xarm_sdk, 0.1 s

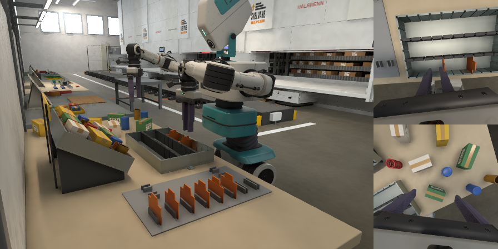R 412 -368 1037, 0 0 -100, -50 -87 0, 128. L 291 71 960, 0 0 -100, 19 -98 0, 24. Base. Camera 747 1058 1259, -40 -88 -25, -91 41 1
right.set_servo_cartesian([412.5, -367.6, 1037.1, 179.9, 0.0, -29.7])
right.set_gripper_position(850)
left.set_servo_cartesian([291.3, 71.0, 959.5, 179.8, 0.0, 11.0])
left.set_gripper_position(160)
base.move(0.0, 0.0, 0.0)

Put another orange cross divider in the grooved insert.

right.set_servo_cartesian([412.4, -367.2, 1037.2, 179.9, 0.0, -29.7])
left.set_servo_cartesian([294.6, 111.1, 964.4, 179.7, 0.0, 19.9])
base.move(-0.1, 0.0, 0.0)
